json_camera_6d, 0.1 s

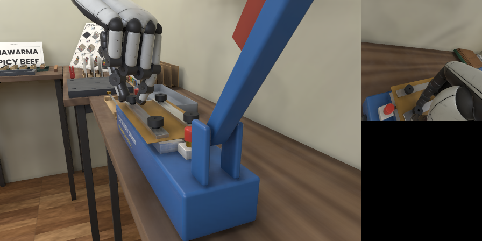R -88 -51 493, -2 96 29, 89 15 -43, 5, tips 22 47 177, 23 85 179, 10 62 91, -14 59 81, -31 59 73. Base. Camera 205, 0 -95 -31
{"arm": {"position": [-0.088, -0.051, 0.493], "rotation": [0.460, -0.254, 0.851, 0.888, 0.150, -0.435], "gripper": 0.005, "thumb": [0.022, 0.047, 0.177], "index": [0.023, 0.085, 0.179], "middle": [0.010, 0.062, 0.091], "ring": [-0.014, 0.059, 0.081], "little": [-0.031, 0.059, 0.073]}, "base": [0.000, 0.000, 0.000]}

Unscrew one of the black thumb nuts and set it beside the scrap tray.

{"arm": {"position": [-0.089, -0.052, 0.493], "rotation": [0.146, -0.299, 0.943, 0.989, 0.046, -0.138], "gripper": 0.000, "thumb": [0.022, 0.057, 0.174], "index": [0.024, 0.073, 0.175], "middle": [0.010, 0.063, 0.090], "ring": [-0.014, 0.060, 0.080], "little": [-0.030, 0.059, 0.073]}, "base": [0.000, 0.000, 0.000]}
